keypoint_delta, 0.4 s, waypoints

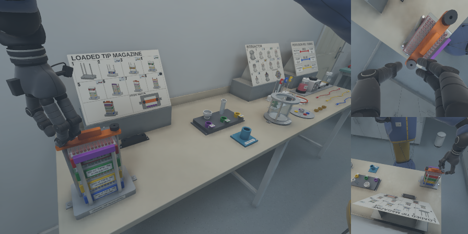R -290 271 359, -1 100 0, 91 1 -42, 35, tips 0 -29 176, 15 28 178, -15 28 178. Base. Camera 542, 2 50 86, 100 -4 0

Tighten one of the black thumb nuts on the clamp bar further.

R501510500503501498495501502t500501501i500500501m500500501 B500500500
